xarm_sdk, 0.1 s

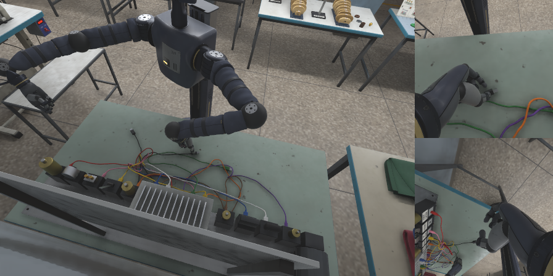R 656 -242 154, -24 91 -34, 9 -33 -94, 10, tips 18 29 107, 18 65 108, 6 43 74, -10 41 66, -22 40 59. L 316 326 24, -2 49 -87, 58 71 39, 5, tips 15 -32 124, 16 -61 126, 7 -43 74, -10 -40 66, -21 -39 60. Base. Camera 684 677 862, -46 -34 -82, -65 76 5
right.set_servo_cartesian([656.1, -242.3, 153.8, -109.8, -0.2, 14.6])
right.set_gripper_position(93)
right.move_thumb(17.7, 28.6, 106.7)
right.move_index(17.9, 65.0, 107.9)
right.move_middle(6.0, 43.2, 74.2)
right.move_ring(-10.1, 40.5, 65.8)
right.move_little(-21.7, 39.6, 59.4)
left.set_servo_cartesian([316.2, 325.6, 23.8, 155.7, -17.4, 148.6])
left.set_gripper_position(44)
left.move_thumb(15.0, -32.5, 124.2)
left.move_index(15.5, -61.4, 125.7)
left.move_middle(6.5, -43.4, 73.9)
left.move_ring(-9.7, -40.5, 65.8)
left.move_little(-21.1, -39.4, 59.5)
base.move(0.0, 0.0, 0.0)

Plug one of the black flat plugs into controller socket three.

right.set_servo_cartesian([656.2, -242.0, 153.7, -109.9, -0.2, 14.6])
right.move_thumb(17.4, 28.3, 106.1)
right.move_index(17.9, 65.6, 107.9)
right.move_middle(5.9, 43.5, 73.9)
right.move_ring(-10.0, 40.5, 65.9)
right.move_little(-21.6, 39.6, 59.5)
left.set_servo_cartesian([317.4, 327.5, 22.6, 156.2, -17.6, 148.5])
left.set_gripper_position(35)
left.move_thumb(15.0, -33.7, 124.5)
left.move_index(15.3, -61.8, 125.7)
left.move_middle(6.5, -43.4, 73.7)
left.move_ring(-9.7, -40.5, 65.9)
left.move_little(-21.0, -39.4, 59.6)
